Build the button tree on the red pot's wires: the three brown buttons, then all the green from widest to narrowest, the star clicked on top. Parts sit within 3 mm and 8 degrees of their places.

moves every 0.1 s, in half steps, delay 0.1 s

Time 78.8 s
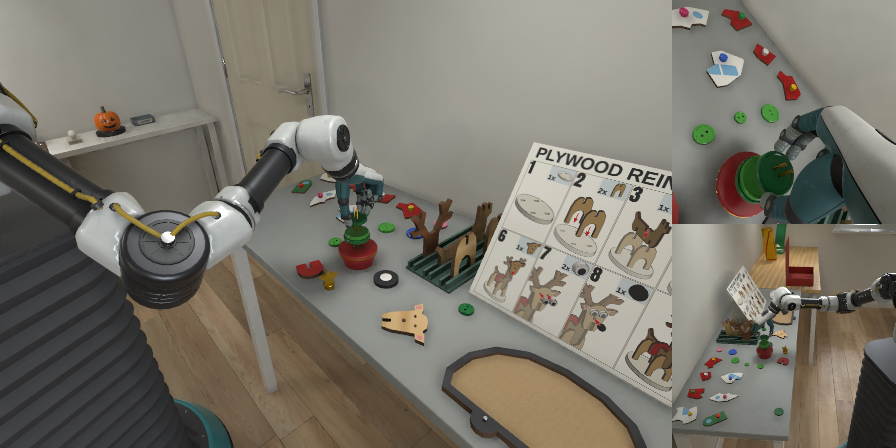C530 R500599430500600499555501583043t515516624i524574625m506574625r490541563l479539557e438564348

R499516499t500501500i500499500
Rt500499500i500501500m500501500
Rt500497500i500503500m500504500
R497496500t500496500i500505500m500505500
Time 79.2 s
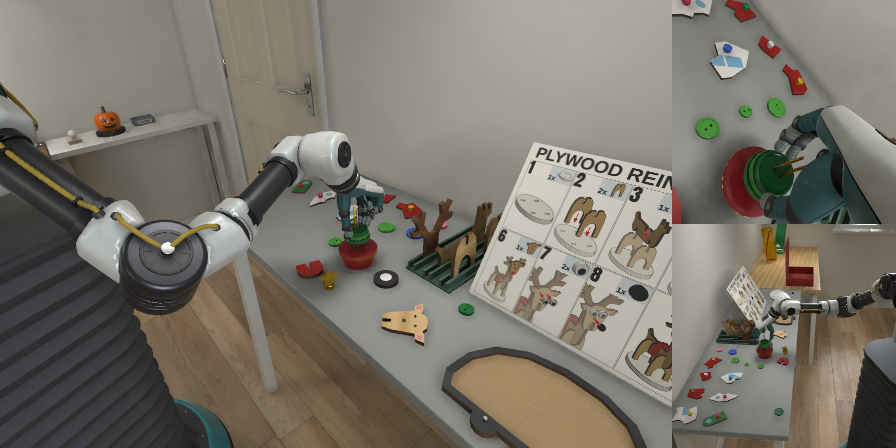C530 R500604430500600499555501583044t515515624i524575625m506575625r490541563l479539557e436567349

Ri500505500m500505500
Rt500499500r500500502l500500501
Ri500502500m500502500l500500502
Rr500500502
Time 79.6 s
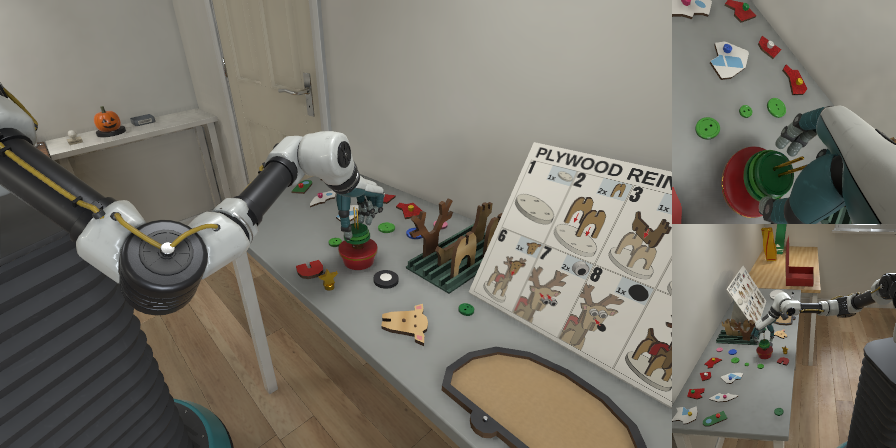C530 R500604430501600499555501583054t515512624i524580625m506580625r490541564l478539557e436567349

Rr500500502
Rl501500501
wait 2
R497480500
R497460500
R497432500
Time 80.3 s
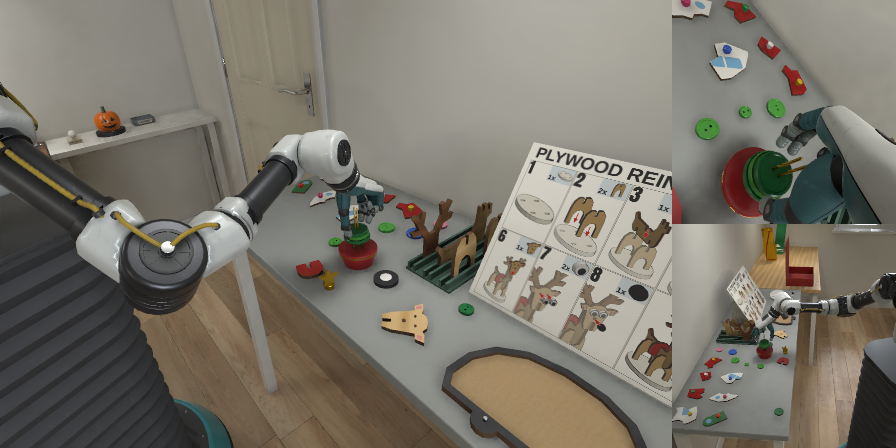C530 R500602430501600499555501583054t515512624i524581625m506581625r490541566l479539560e436566349

R499418501
R507424501501502499500
R519446503503506500500
R540480509507512498500
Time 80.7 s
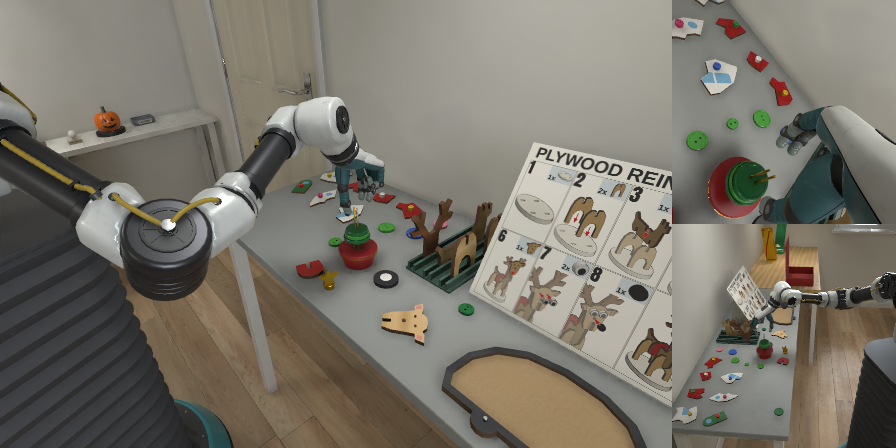C530 R501589430501600499556500583054t515512624i524581625m506581625r490541566l479539560e441559346

R562508515511520497500
R577540525512526495500
R580558537511528497500
R570572551507526498500
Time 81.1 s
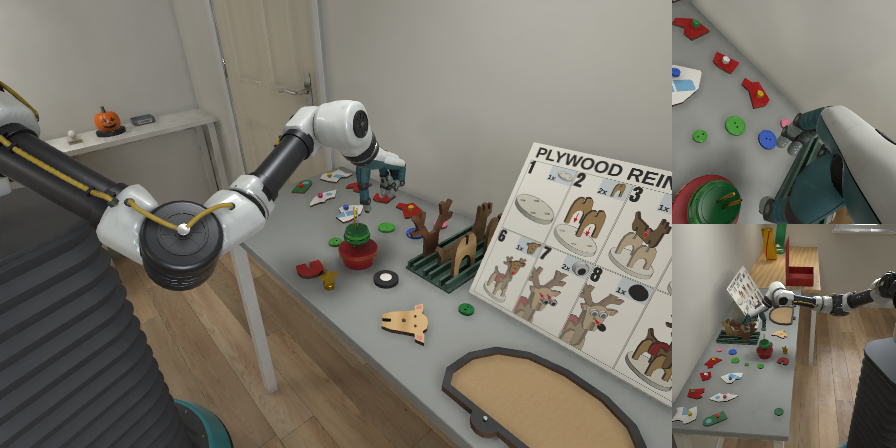C530 R514592434503600506567493574054t515512624i524581625m506581625r490541566l479539560e441564356

R553578564503522500500
R529578579497512500500
R509572589493504502500
R490560595490498502500
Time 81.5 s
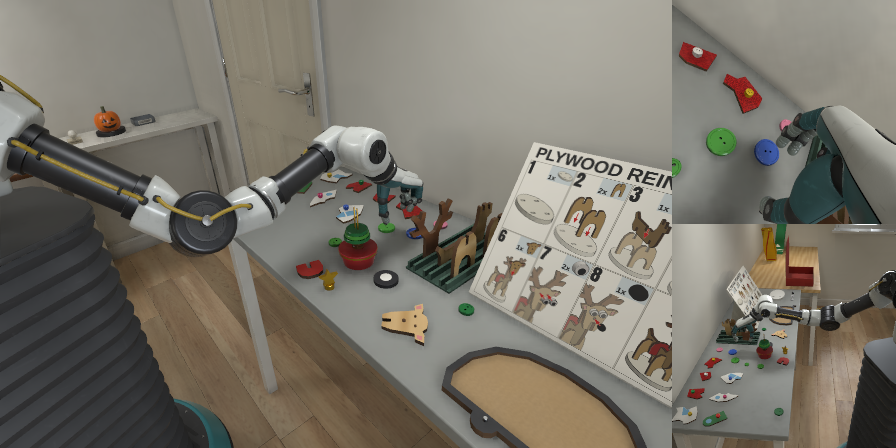C530 R523607446502600507575494566054t515512624i524581625m506581625r490541566l479539560e437570381

R477546589489494501500
R474536568492494500500
R480528541494494500500
R488516516
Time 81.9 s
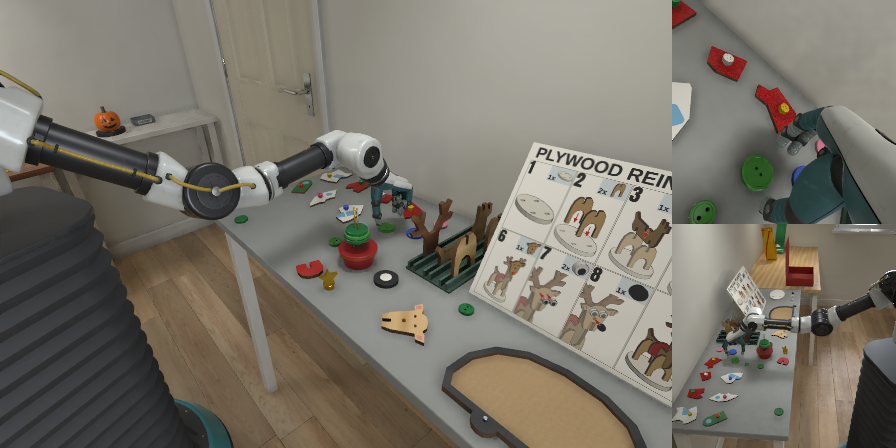C530 R520617462500600501573500568054t515512624i524581625m506581625r490541566l479539560e434565402

hold
hold
hold
R496504499500500497500
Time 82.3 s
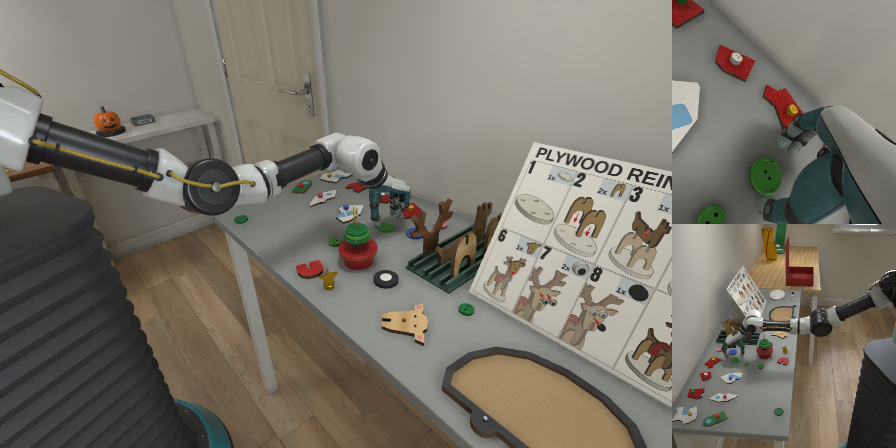C530 R520619463500600500572500569054t515512624i524581625m506581625r490541566l479539560e434564405

R496514499
R496520499501500499500
R497518497
R499514499
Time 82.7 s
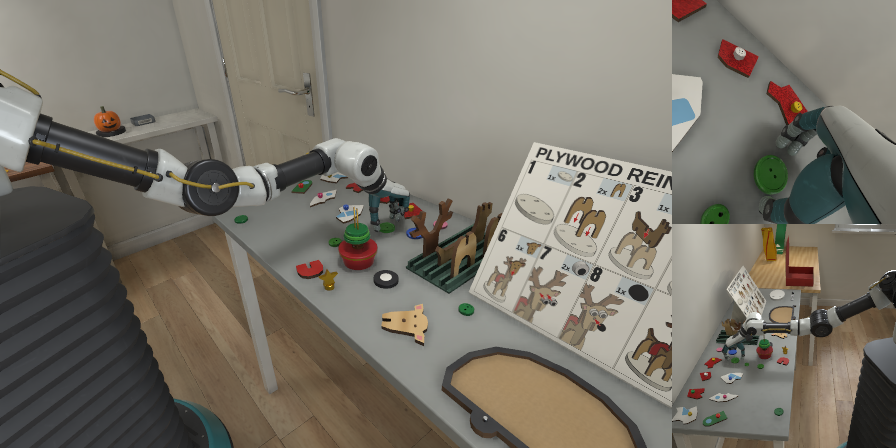C530 R519622463501600501572499569054t515512624i524581625m506581625r490541566l479539560e433565405

R496512499
R497504500
hold
hold
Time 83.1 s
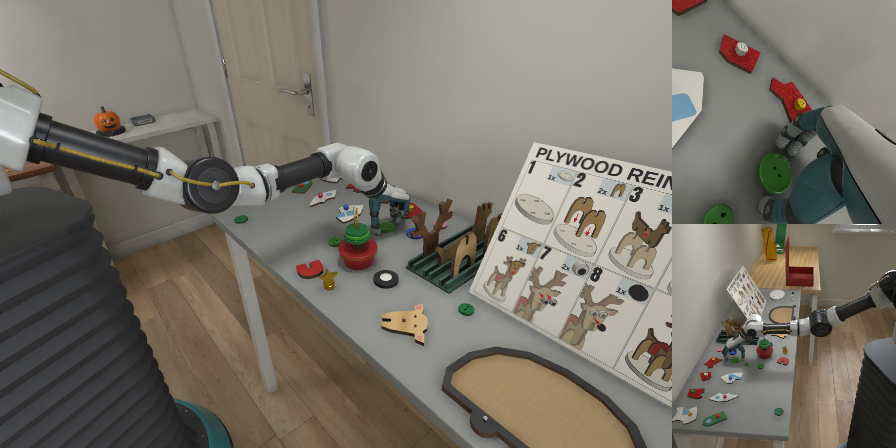C530 R520624463501600501572499569054t515512624i524581625m506581625r490541566l479539560e433564406

Rt500506500i500495500m500495500
Rt500510500
Ri500495500
Rt500505500i500495500m500496500
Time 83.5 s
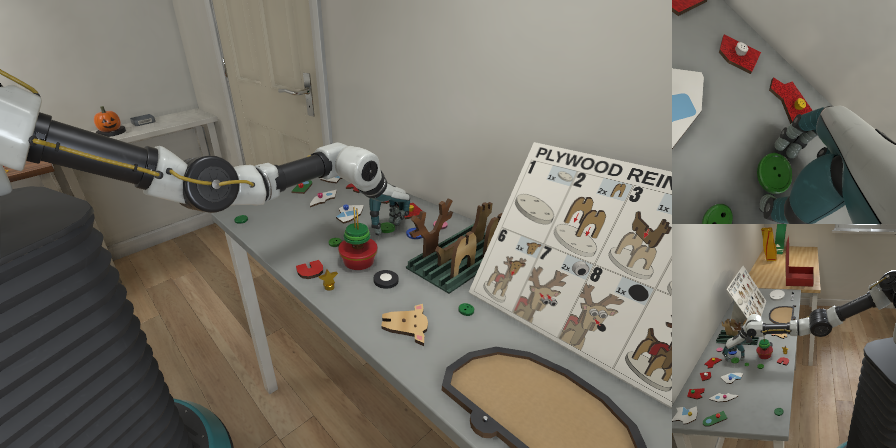C530 R520624463501600501572499569046t515516625i524577625m506577625r490541566l479539560e434564406

Rt500504500i500495500m500496500
Rt500504500m500496500
Rt500503499i499499500m501500500
Rm500501500r500500498l500500499
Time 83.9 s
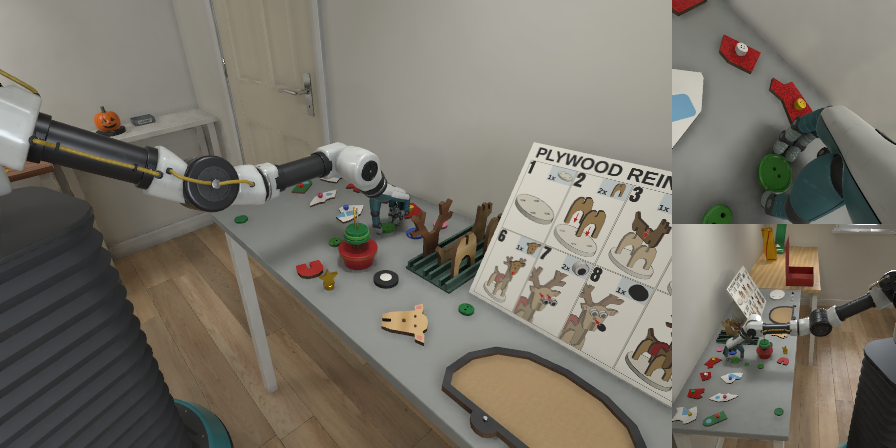C530 R520624463501600501572499569040t515517625i524572625m506572625r490541566l479539560e434564407

Rt501504499i500499500m501500500l500500498
Rm500499500r500500497
hold
Rl500500499
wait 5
R496494499
R496486499
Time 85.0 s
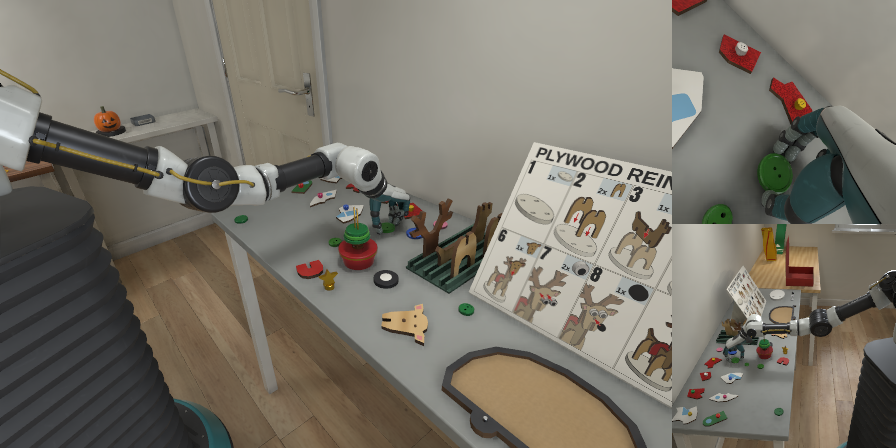C530 R520624463501600501572499569040t515518624i524572625m507573625r490540563l478539557e434564406

R497476497t500503500i499498500
R497466497
R497460497
R496458499
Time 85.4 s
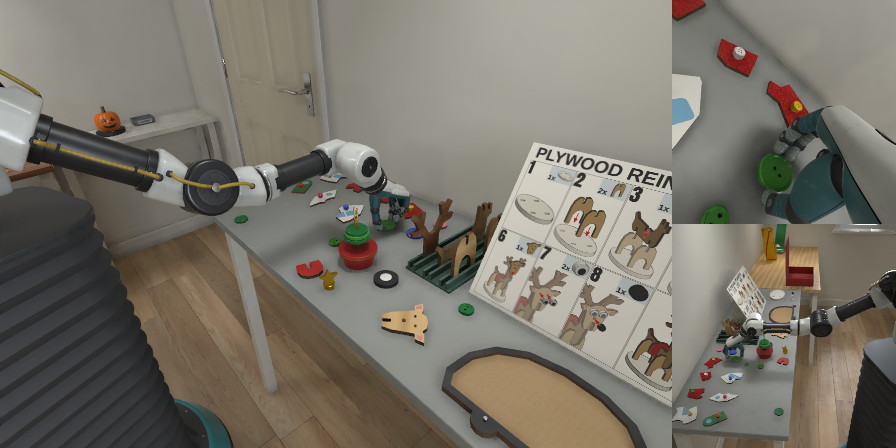C530 R520621463501600501572499569039t515519624i524573626m507573625r490540563l478539557e433565405

R496470499
hold
hold
hold
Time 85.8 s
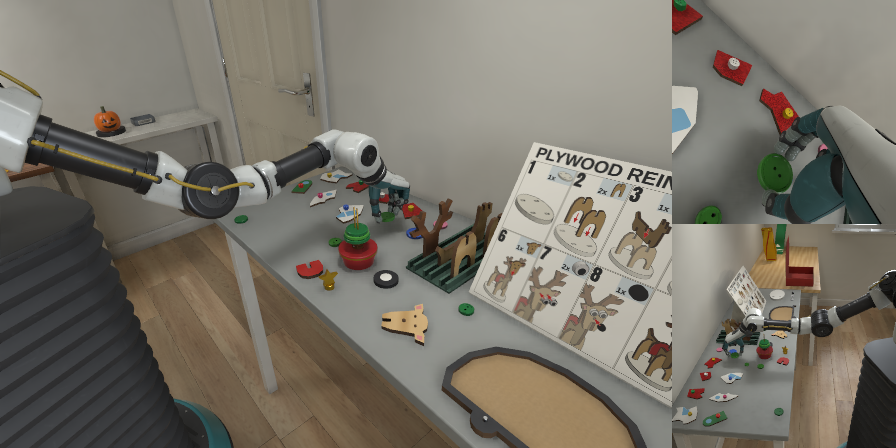C530 R519616463501600501572499569039t515519624i523573626m506573625r490540563l478539557e434566404

hold
R498478496
R502460489501502499500
R509442463505502497500
R515438433508502497500
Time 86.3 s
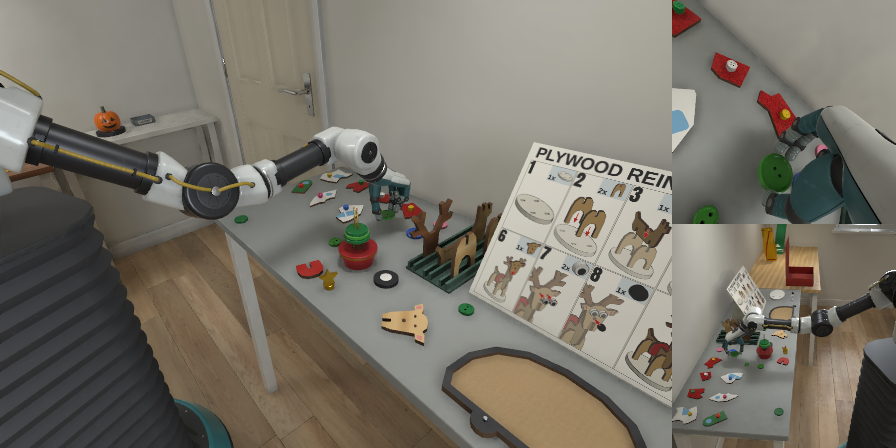C530 R520613462501600501572498569039t515519624i523573626m506573625r490540563l478539557e434566403

R514438406511500494500
R505438395512496495500
R483436399510486495500
R461428412505476497500
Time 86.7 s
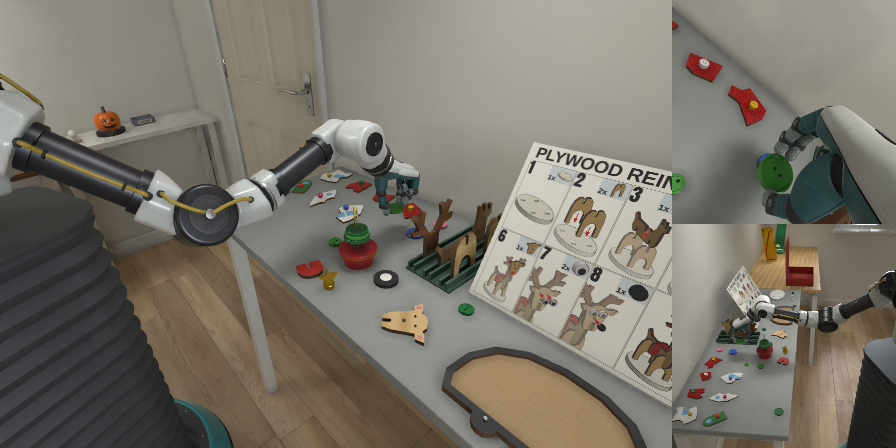C530 R523602447505600508572491569039t515519624i523573626m506573625r490540563l478539557e437570382

R434430433500466500500
R416438450496462504500
R412456470492464509500
R418472481489470509500
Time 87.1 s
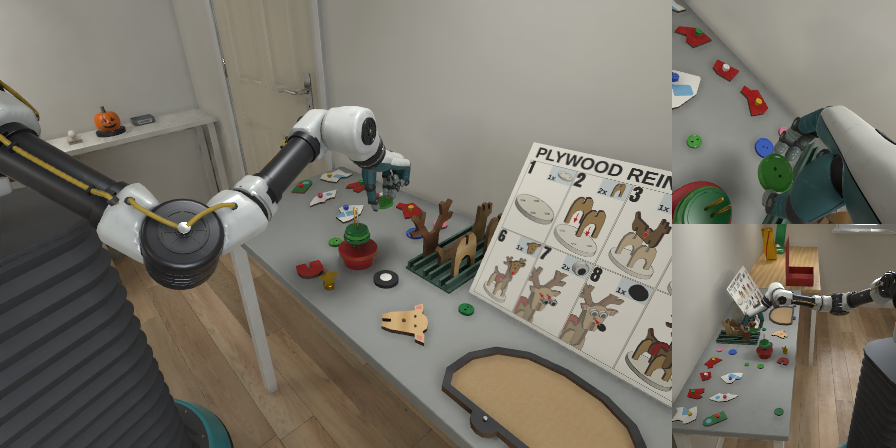C530 R512590433504599510558490581039t515519624i523573626m506573625r490540563l478539557e442561352

R441492491492480509500
R464506495495488506500
R486510498
hold
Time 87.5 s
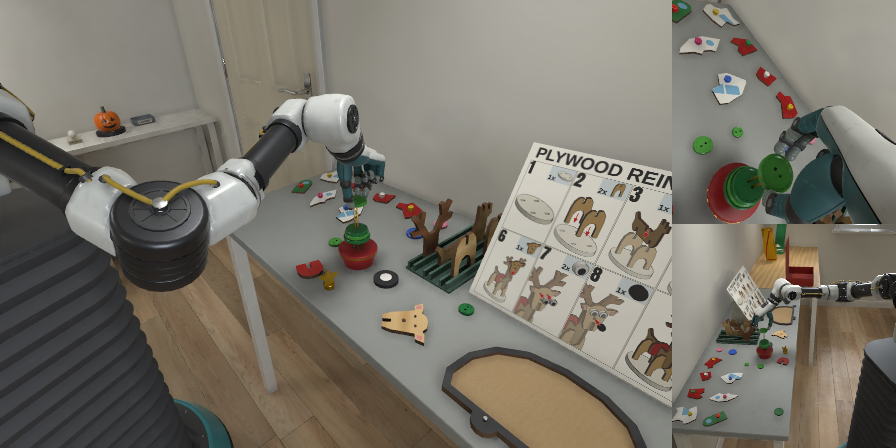C530 R500588430499600504545497589039t515519624i523572626m506573625r490540563l478539557e443551342

R497498500
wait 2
R497498500
R497500500499498499500
R497502500
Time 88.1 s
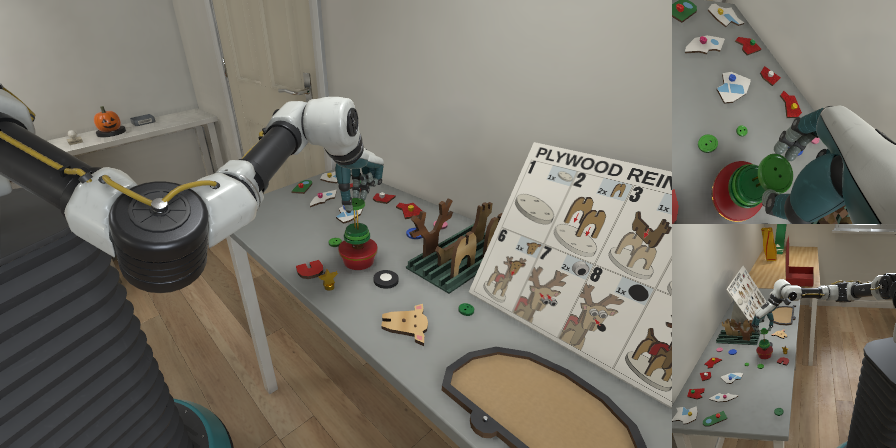C530 R500589430498600504544497590039t515519624i523572626m506573625r490540563l478539557e443551342

R499502501
R499504501
R497504500
R497502500
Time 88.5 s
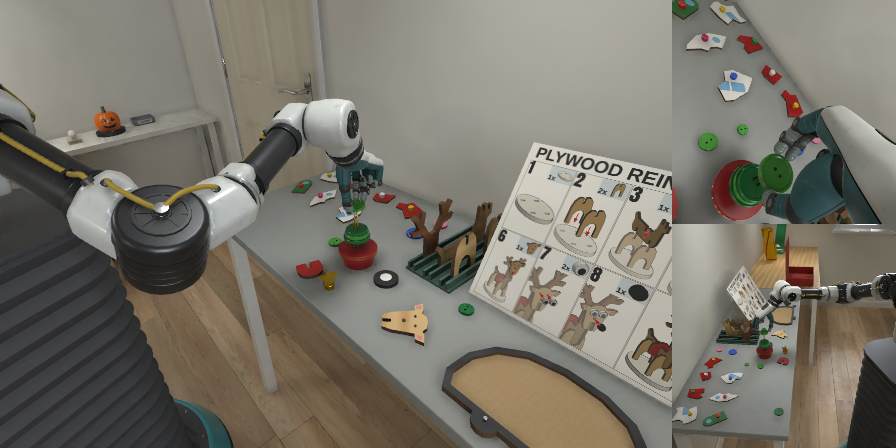C530 R500590430498600503544498590039t515519624i523572626m506573625r490540563l478539557e443553343

hold
hold
hold
R497510500
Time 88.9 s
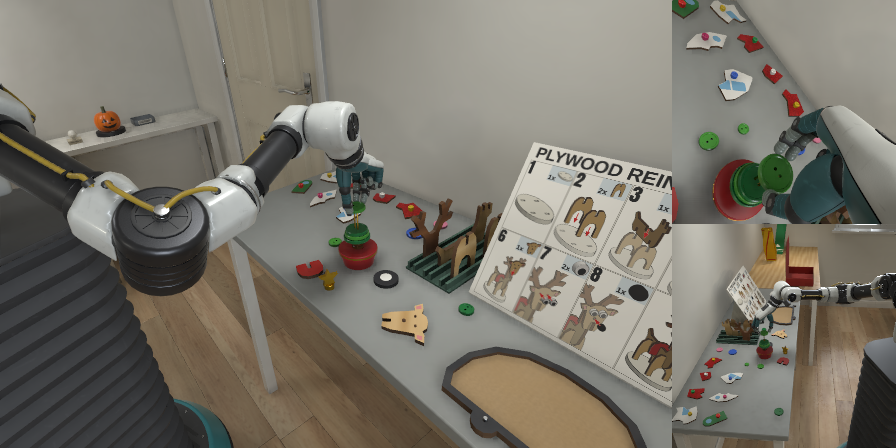C530 R500591430498600503544498590039t515519624i523572626m506573625r490540563l478539557e443553343

R497524500
R497540500
R497544500
R497540500
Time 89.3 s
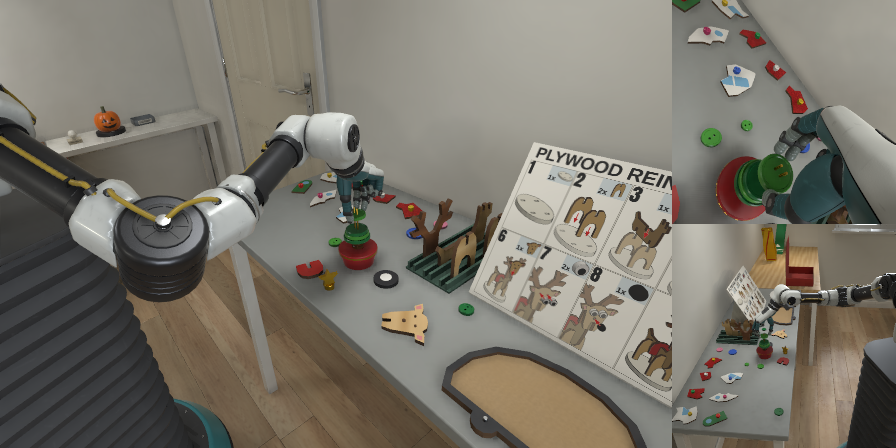C530 R500596430498600503544498590039t515519624i523573626m506573625r490540563l478539557e441556344

R497528500t500502500
R497514500t500501500i500499500
Rt500499500i500501500m500501500
Rt500497500i500504500m500504500
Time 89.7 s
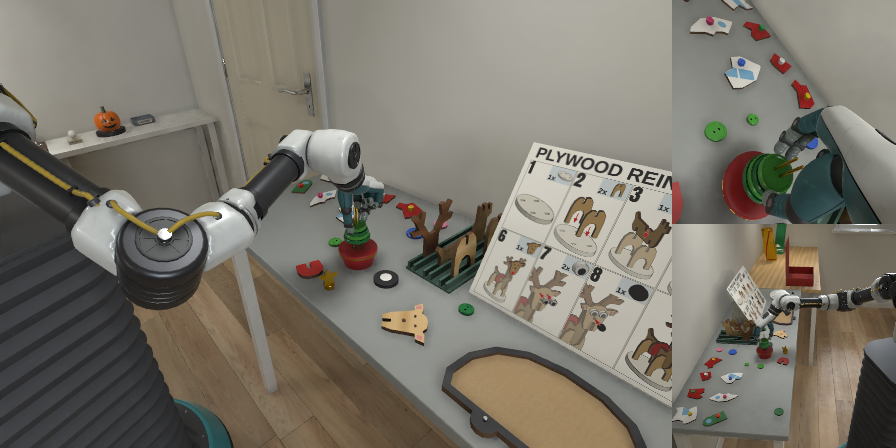C530 R500602430498600503544498590039t515518624i523573626m506573625r490540563l478539557e439561345

Rt500495500i500505500m500505500
Rt500497500i500506500r500500501
Ri500503500m500502500r500500502l500500501
Rl500500502
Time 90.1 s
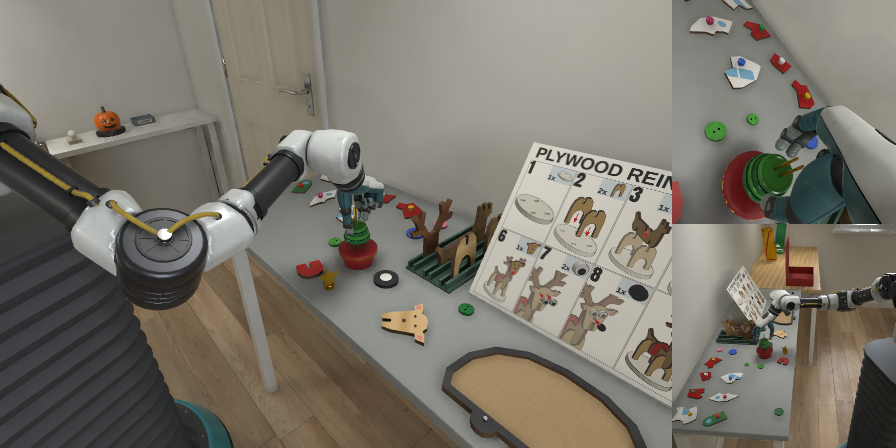C530 R500602430498600503544498590049t514515624i524578626m507578625r490540563l478539557e439561345

Rr500500502
hold
Rl501500501
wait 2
R497480500
R497462500
R497438500
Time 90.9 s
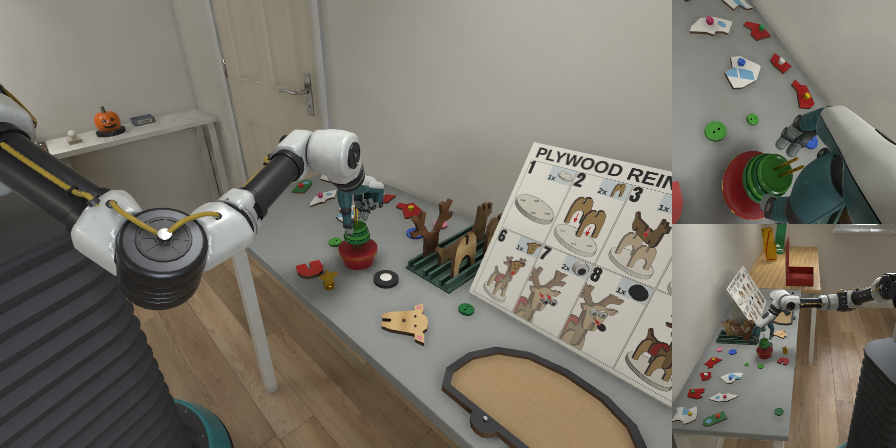C530 R500601430498600503544498590049t514514624i524579626m507578625r490540566l479539559e439561345

R496428502
R489438506500498500500
R478464513499494501500
R459496528496486502500
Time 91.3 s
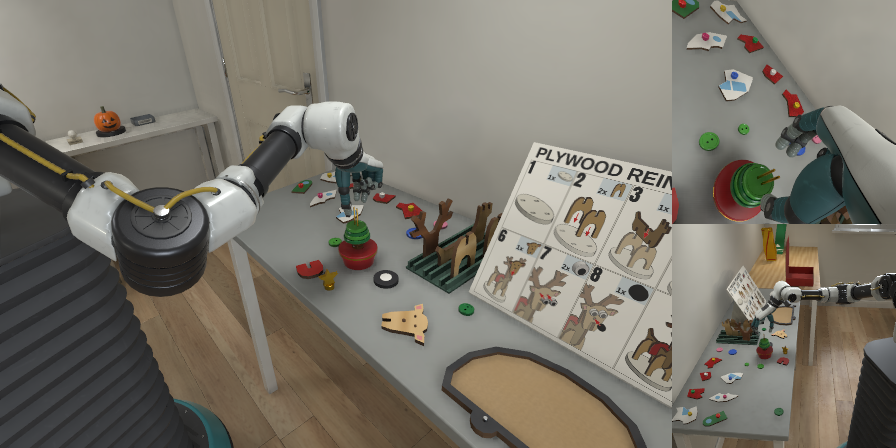C530 R499590430499600503543498590049t514514624i524579626m507578625r490540566l479539559e443553342

R442518544496480502500
R424528558493474502500
R413528567493472502500
R408522573494470500500
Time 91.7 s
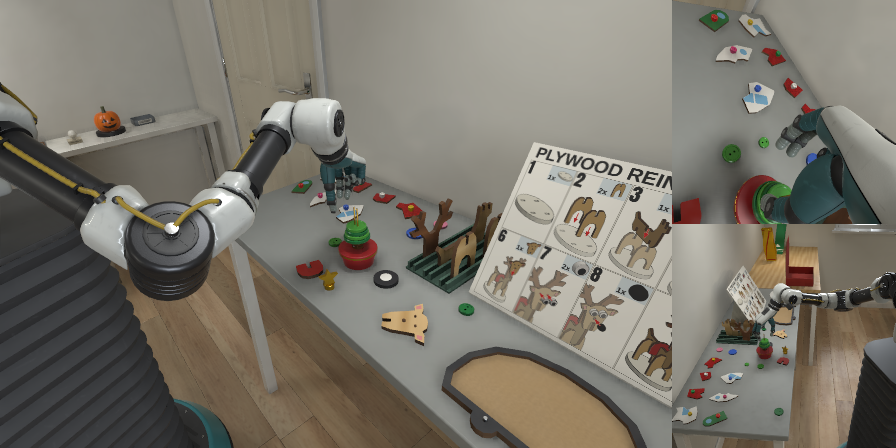C530 R489592437497600500533501595049t514514624i524579626m507578625r490540566l479539559e440563350

R407518575496468499500
R408516576497466500500
R408518576497464500500
R409524575497462500500
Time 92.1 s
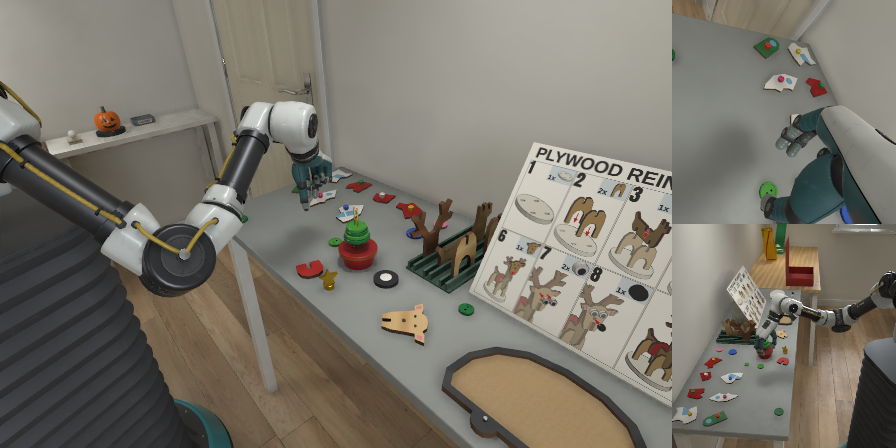C530 R472596451498600496512504599049t514515624i524579626m507578625r490540566l479539559e430578370

R411526573499462499500
R412532572500462500500
R412538569503460500500
R413542564503460500500
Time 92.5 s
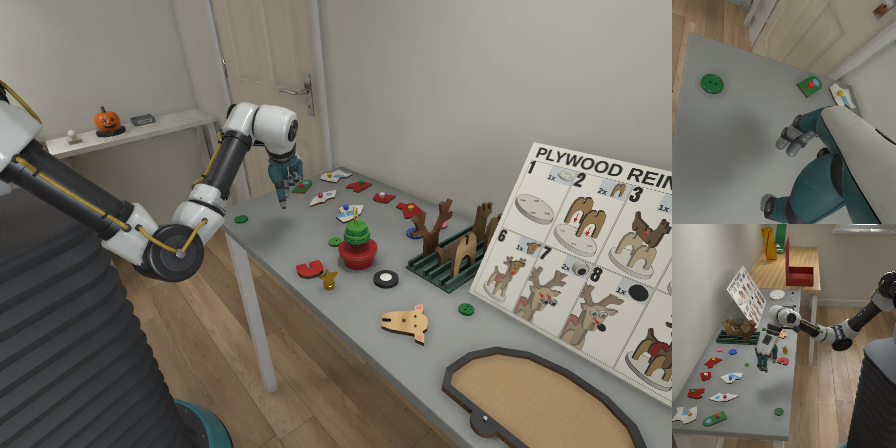C530 R455602466499600495486505599049t514515624i524579626m507578625r490540566l479539559e416586390

R413544562503460500500
R411542560503460500500
R410536559504460501500
R412528553506464500500
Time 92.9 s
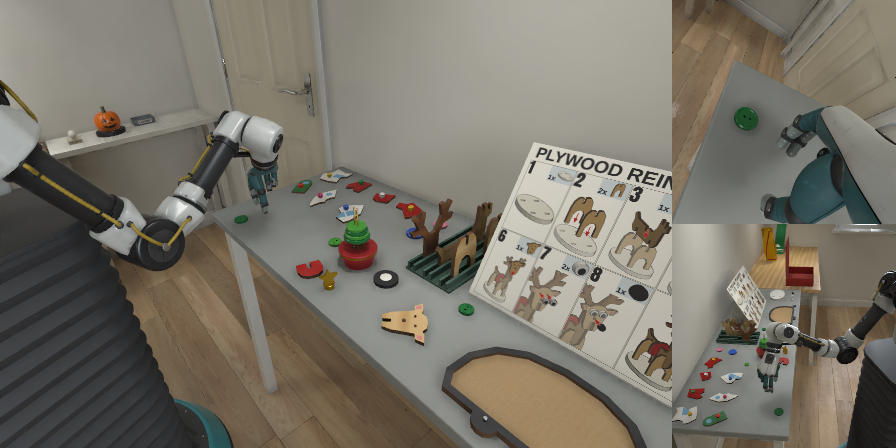C530 R438611478500600496460503592049t514515624i524579626m507578625r490540566l479539559e402588403

R419524546506468500500
R441520530504476498500
R461520519503486500500
R482512508
